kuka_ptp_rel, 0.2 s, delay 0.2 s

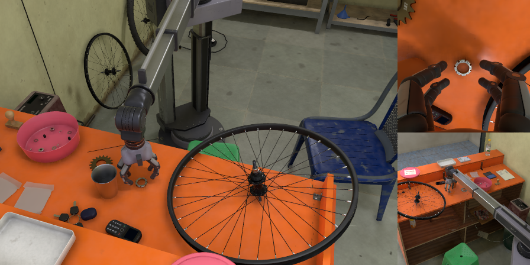R joints 39 262 304 0 -90 -119, 861 -659 43, 0 0 -100, 17 98 0, 55, tips 18 -36 146, 18 36 147, -18 36 147, -18 -35 147. Torso joints 838. Camera 1584 -861 957, -62 36 -70, 49 87 1

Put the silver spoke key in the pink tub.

GRIP(55.8)
SET_torso({t1 1.1})
